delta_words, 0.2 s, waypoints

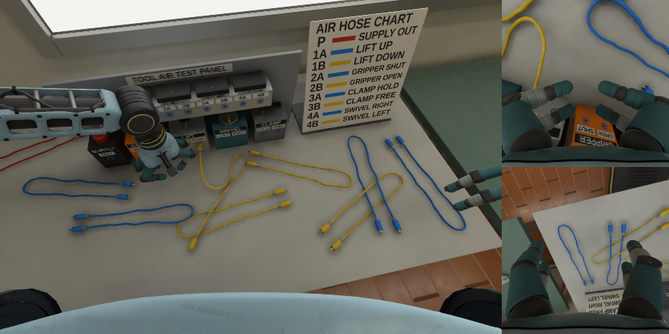R 449 421 183, 0 100 0, -100 0 0, 112, tips 19 -66 131, 19 66 131, -19 66 131, -19 -66 131. L -206 547 311, -1 100 2, -83 1 -56, 29, tips 19 22 109, 19 -22 109, -19 -22 109, -19 22 109. Base. Head 0 60. Camera 612, 0 86 50, 100 0 0

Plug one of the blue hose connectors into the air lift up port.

R right 0 tipaway 0t500500500i500500500m500500500r500500500 L left 73 down 5 near 42 tipnear 1 ccw 21 tipright 1 open 1t500501500i500500500m500500500r500500500
